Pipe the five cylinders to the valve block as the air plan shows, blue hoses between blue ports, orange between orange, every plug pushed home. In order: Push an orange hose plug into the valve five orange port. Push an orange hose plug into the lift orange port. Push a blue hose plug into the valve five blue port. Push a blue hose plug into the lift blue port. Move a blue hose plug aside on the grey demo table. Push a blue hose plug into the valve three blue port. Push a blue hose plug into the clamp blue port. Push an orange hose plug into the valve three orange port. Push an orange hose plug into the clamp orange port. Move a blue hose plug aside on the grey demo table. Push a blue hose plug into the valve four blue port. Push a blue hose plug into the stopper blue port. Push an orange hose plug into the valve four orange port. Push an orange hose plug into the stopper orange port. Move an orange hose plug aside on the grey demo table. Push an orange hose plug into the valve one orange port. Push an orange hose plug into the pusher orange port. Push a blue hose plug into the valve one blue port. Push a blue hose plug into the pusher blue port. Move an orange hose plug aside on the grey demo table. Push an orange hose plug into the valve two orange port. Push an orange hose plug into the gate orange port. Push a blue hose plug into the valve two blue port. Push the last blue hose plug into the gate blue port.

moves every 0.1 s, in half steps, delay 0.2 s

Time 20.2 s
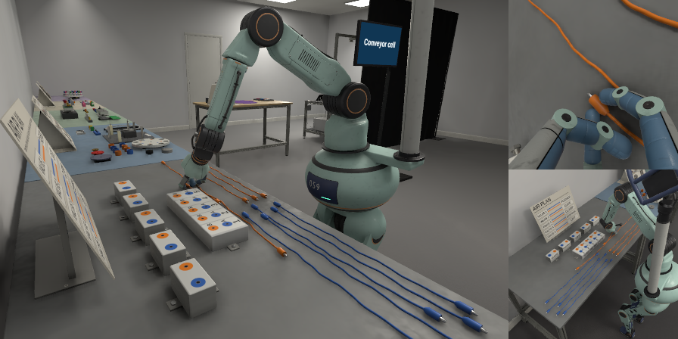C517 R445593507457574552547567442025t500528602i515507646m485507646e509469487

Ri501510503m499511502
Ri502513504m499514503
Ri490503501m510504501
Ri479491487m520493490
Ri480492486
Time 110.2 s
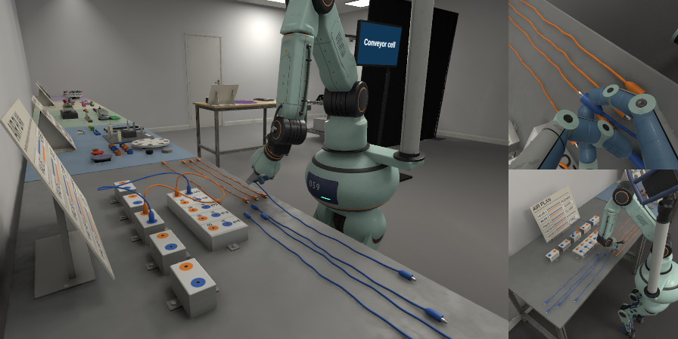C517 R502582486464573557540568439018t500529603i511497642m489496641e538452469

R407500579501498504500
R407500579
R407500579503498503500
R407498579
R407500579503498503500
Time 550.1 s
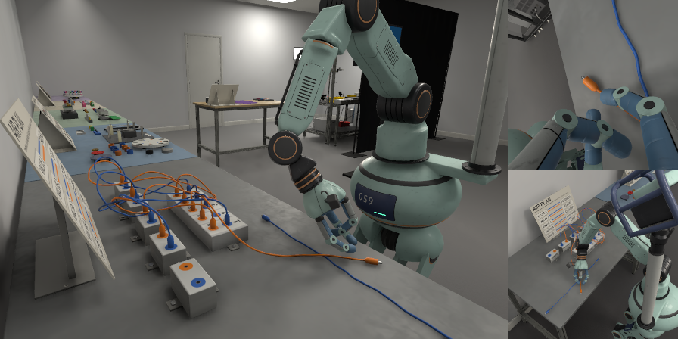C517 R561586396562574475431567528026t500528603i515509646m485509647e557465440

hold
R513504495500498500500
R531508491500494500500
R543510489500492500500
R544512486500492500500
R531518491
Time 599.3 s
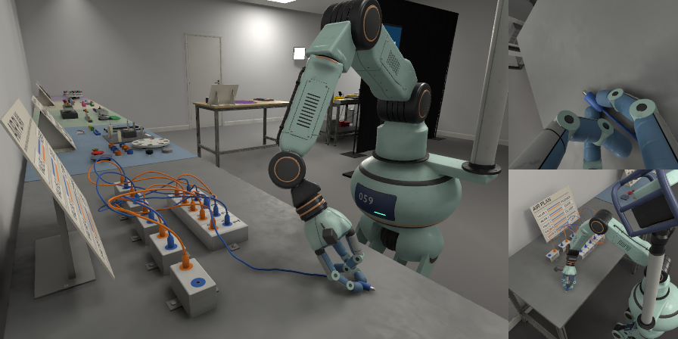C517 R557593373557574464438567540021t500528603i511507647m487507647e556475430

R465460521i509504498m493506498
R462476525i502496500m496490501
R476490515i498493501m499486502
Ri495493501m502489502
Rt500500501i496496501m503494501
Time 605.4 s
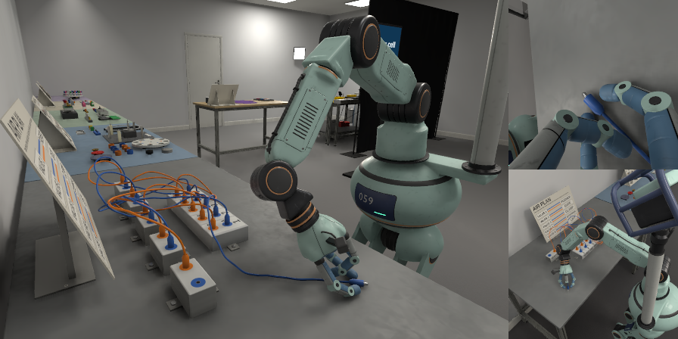C517 R555594374566574488427567514031t500529603i519505644m479504644e555484425

Ri500508503m508502501
Ri510510502m506503499
Ri510507499m504504497
Ri511504499m501505497
Rt500500499i512503498m496504497
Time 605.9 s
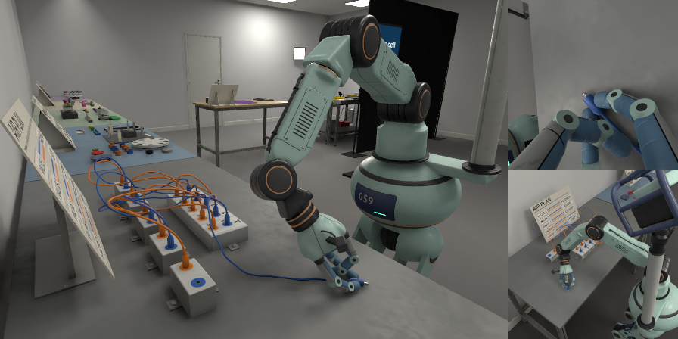C517 R555594374566574488427567514021t500529603i510505645m485504646e555484426

Ri515504501m492503498
Ri513504504m488501501
Ri504502505m488499504
R500496500500498500500i491500503m494496504
R500490500i486502502m504494502
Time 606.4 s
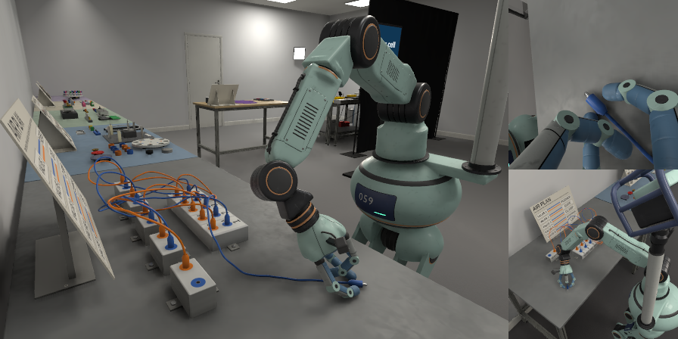C517 R555594374566574488427567514034t500529602i525506642m481506641e555484425

R500492500500498500500t500500501i484505502m507498502
R500496500i492501500m508502500
Ri500499499m506505500
Ri505498499
Rm502503500
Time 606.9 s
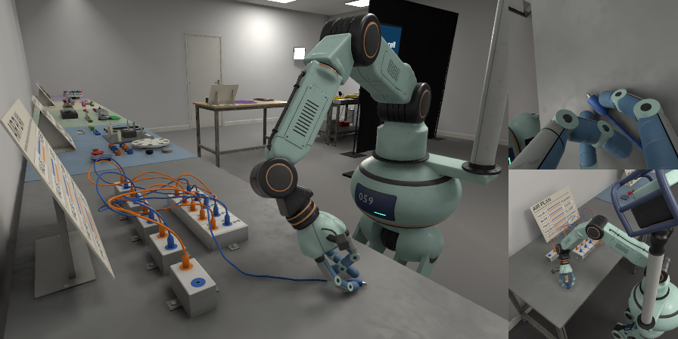C517 R555593374566574488427567512026t500529603i511509647m480503646e555483426

Ri503501501m501502501
Ri501501501m501501501
R501506502i500501501
R500510506
R499510504m501501500
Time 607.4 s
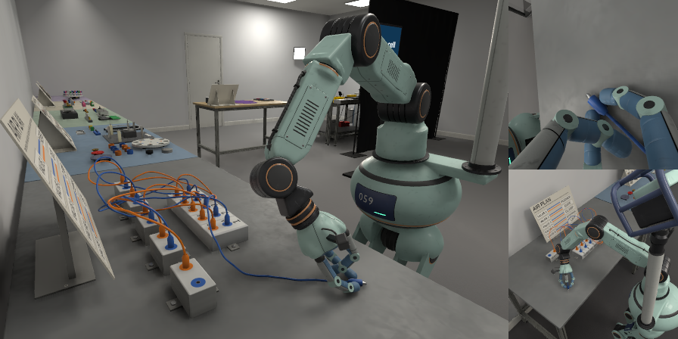C517 R555593374566574488427567512027t500528603i516508646m484508646e555483426

R501510502i499503501m500504501
Ri499507501m498507502
Ri499511502m497510503
Ri499514502m496513504
Ri499517502m495516504
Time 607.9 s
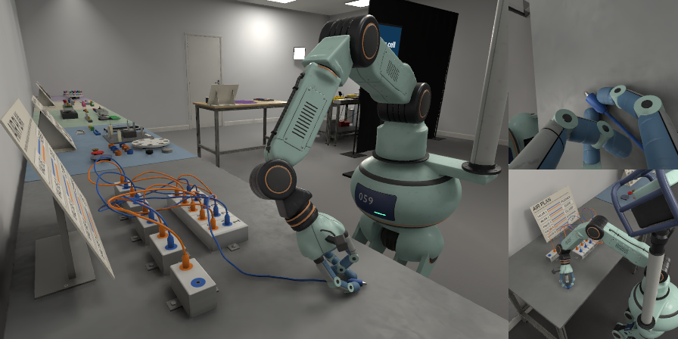C517 R555594375566574488427567512023t500529603i515505646m486505645e555484426

Ri500518502m494518504
hold
Ri489493497m512494497
Ri481488488m519489488
Ri483489489m518490489
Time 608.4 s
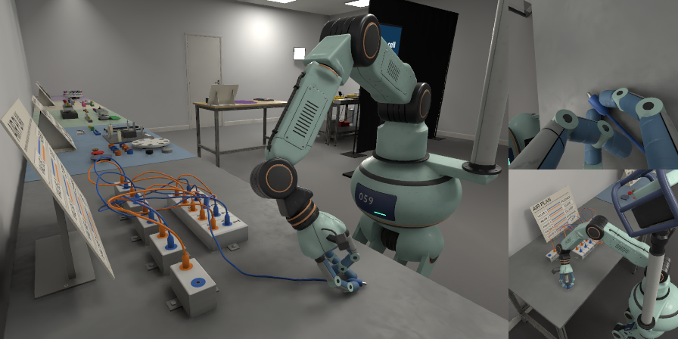C517 R555593375566574488427567512025t500529603i513509646m486508646e555484426

Ri484496491m516497491
Rm515500493
Ri485500493
hold
hold
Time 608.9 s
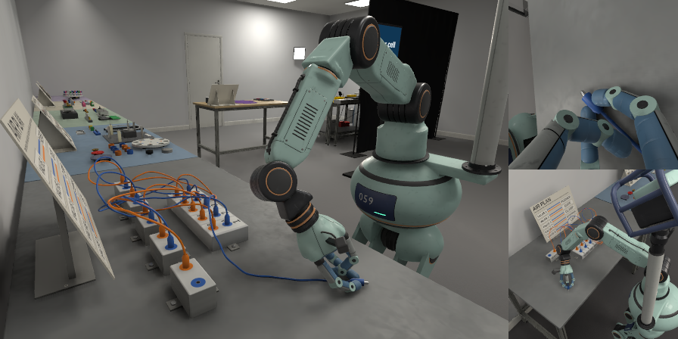C517 R555595375566574488427567512018t500529603i511501644m488500644e555485426

hold
hold
hold
Rt500500499i488500496m513501496
Ri481494487m520495487
hold
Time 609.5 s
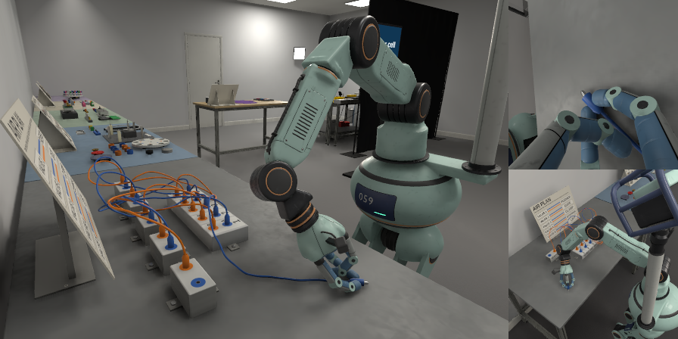C517 R555595375566574488427567512018t500529603i511501644m488501644e555484426

hold
Ri481498489
Ri482500491m519497489
hold
Ri483501492
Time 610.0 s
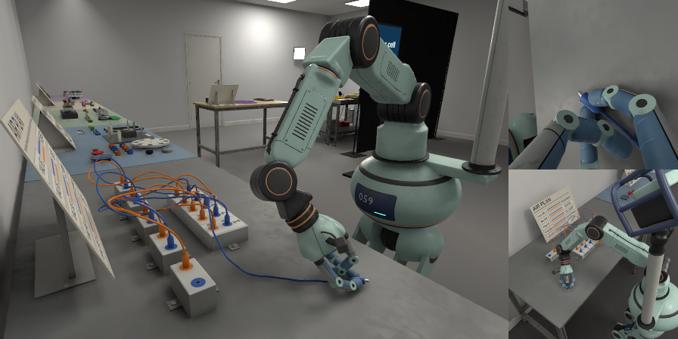C517 R555595375566574488427567512018t500529602i510497641m488499643e555484426

hold
hold
hold
Ri480497487m520496487
hold
Rm521496487
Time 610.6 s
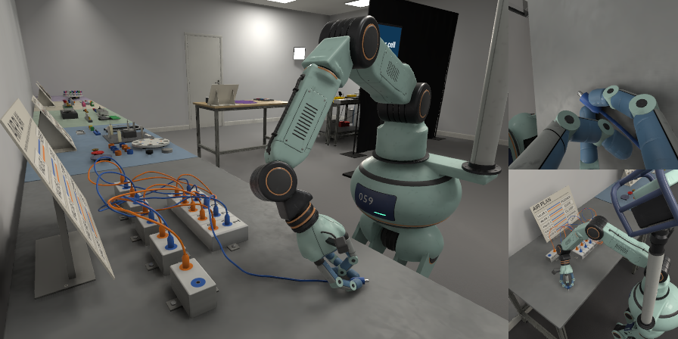C517 R555595375566574488427567512018t500529602i510497642m488499643e555484426

Ri481499489
hold
Ri481501490m521495487
hold
hold
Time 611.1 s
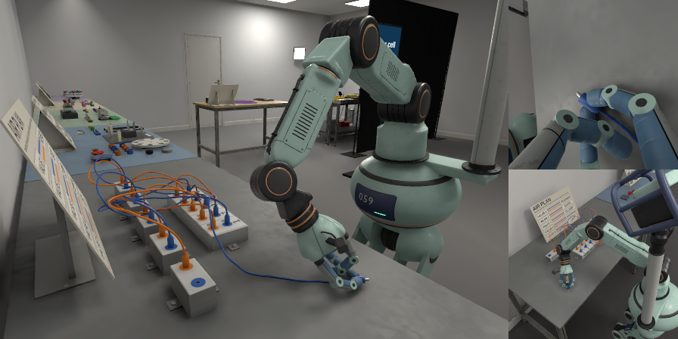C517 R555595375566574488427567512018t500529602i510495640m488499643e555484426

hold
hold
Rm520496487
Rm521496487
hold
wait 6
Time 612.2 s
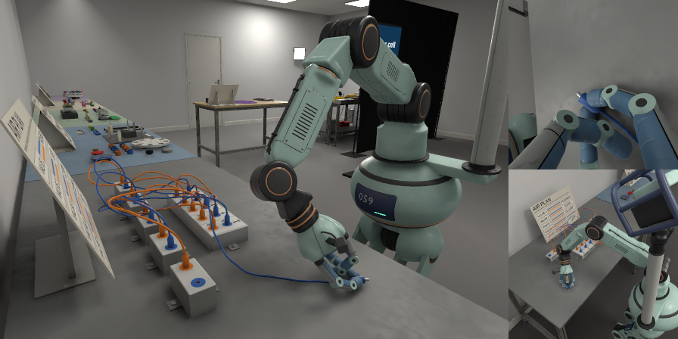C517 R555595375566574488427567512018t500528602i510495640m488499643e555484426

hold
R500472500
R500442500501500504500
R497414499505502519500
R492396496507504538500
R478388493510506552500
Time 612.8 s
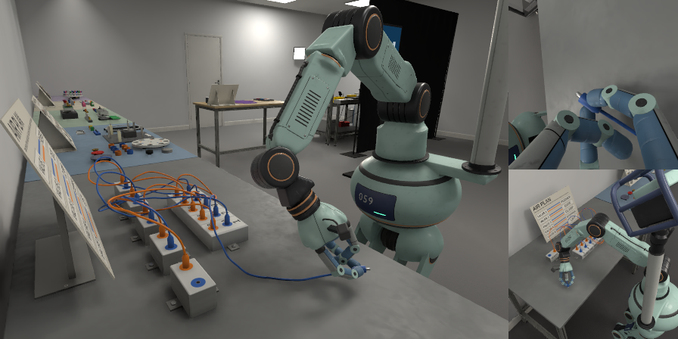C517 R555586375563577489425564513018t500529602i510495640m488499643e557480427

R464388488511506558500
R449388483512506562500
R443392483512508562500
R437398480512508562500
R434404477512508562500
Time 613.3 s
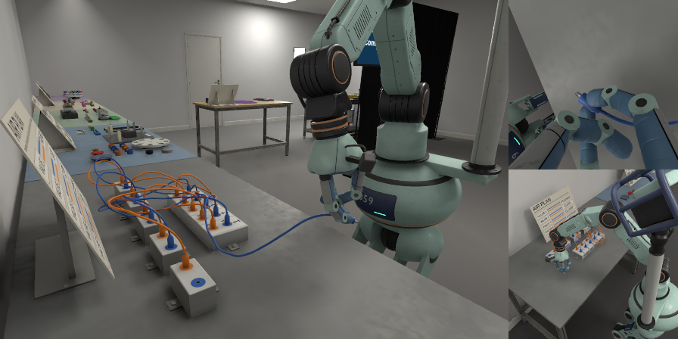C517 R544557373518598496404518523018t500528602i510495640m488499643e575453436

R428412471513508564500
R417424466513508564500
R408460457515508563500
R402496448513508564500
R405536445513508565500
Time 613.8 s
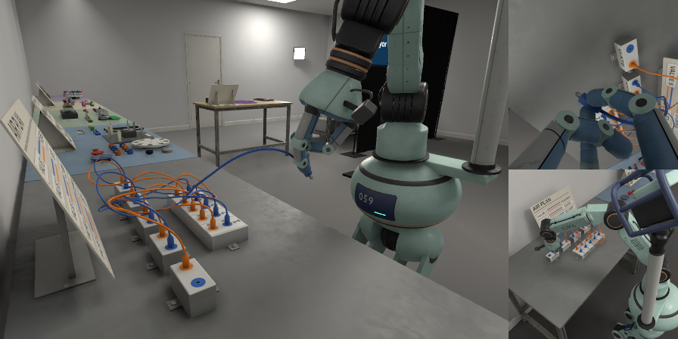C517 R523534367463592508412462529018t500529602i510495640m488499643e584448436

R415566448513506564500
R431592462511506553500
R445608478507504542500
R455614493503500525500
R460610506502500510500
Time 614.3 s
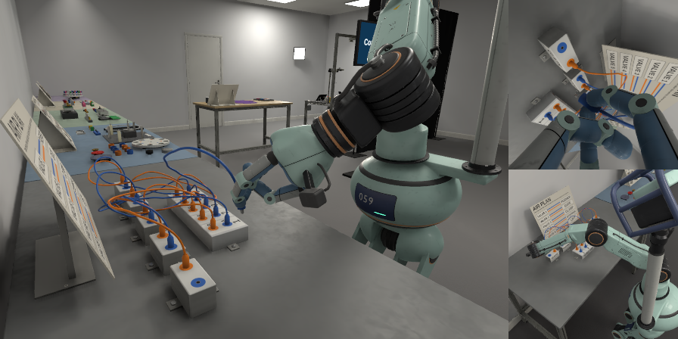C517 R499547356424560522445421527018t500528602i510495640m488499643e580470416

R454592513
R448570515
R452548513
R460532513500498500500
R475516507
